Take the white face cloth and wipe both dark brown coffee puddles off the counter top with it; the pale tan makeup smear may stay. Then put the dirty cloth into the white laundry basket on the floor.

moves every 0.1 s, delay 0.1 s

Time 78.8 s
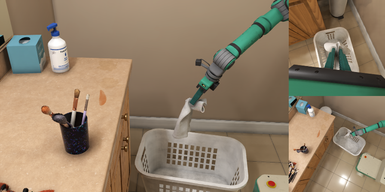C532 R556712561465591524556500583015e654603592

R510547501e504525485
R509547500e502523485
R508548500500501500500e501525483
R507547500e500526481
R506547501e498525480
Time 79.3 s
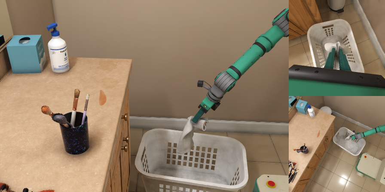C532 R562742562466591524558500582015e655620581

R503547500500501501500e495525478
R501547499
R500546499
R500546499
R500547500e484524472
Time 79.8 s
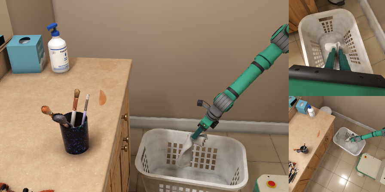C532 R562766562466591524558500582015e652631571

R500547501
R500545501
R500544500
R500541500
R500531500
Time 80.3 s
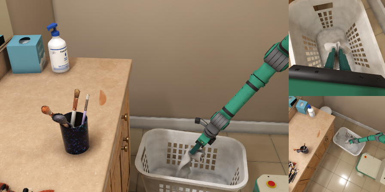C532 R562792562466591524558500582015e641645552

R501520500
R500510500
hold
hold
hold
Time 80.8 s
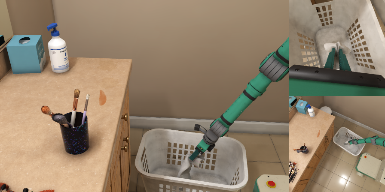C532 R562800562465591524558500582015e633650539

hold
hold
hold
hold
hold
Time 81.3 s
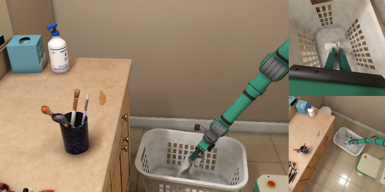C532 R562799562465591524558500582015e633650540

hold
hold
hold
R501500500
hold
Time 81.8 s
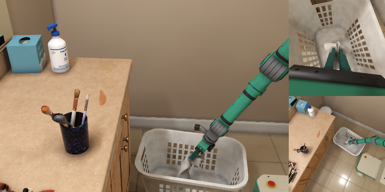C532 R562799562465591524558500582015e633650540

R500500500
hold
hold
hold
R500500500500500500540
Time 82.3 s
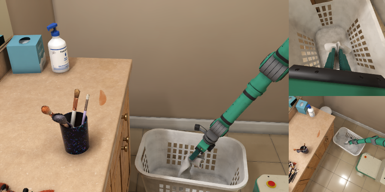C532 R562800562465591524558500582015e633650539

R500500500500500500540
R500499500500500500540
R500499500500500500520
hold
hold
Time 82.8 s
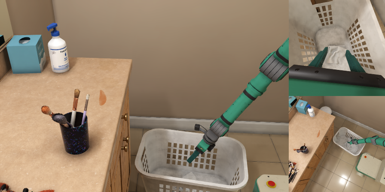C532 R562799562465591524558500582070e633650540

R500496500500500500506
R500487499e511493519
R501476499500500500511
R503465498
R504457497500500500513
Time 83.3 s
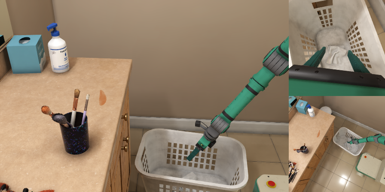C532 R563791561465591525558500582087e639647547

R505453497e525476539
R505451496499500500513
R505451497
R504453497500500499510
R503456497e511477524
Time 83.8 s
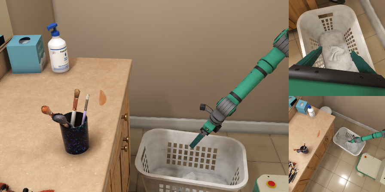C532 R566765560465591525558500581123e654635567

R502463497500500500505
R501473498
R500484499
R499493500
hold
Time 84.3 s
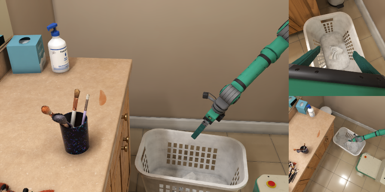C532 R567749558466591525558500581128e660626576

hold
hold
R500500500
hold
hold
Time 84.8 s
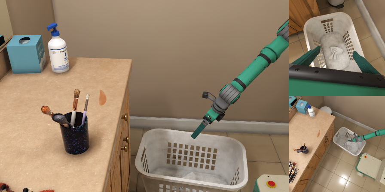C532 R567749559466591525558500581128e660626576

hold
hold
hold
hold
hold
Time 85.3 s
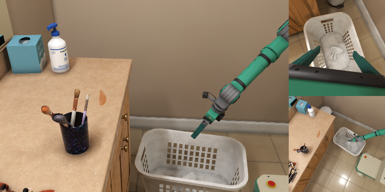C532 R567749559466591525558500582128e660626576

hold
hold
hold
hold
hold
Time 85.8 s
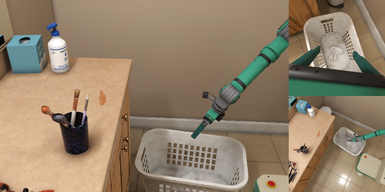C532 R567749559466591525558500582128e660626576

done
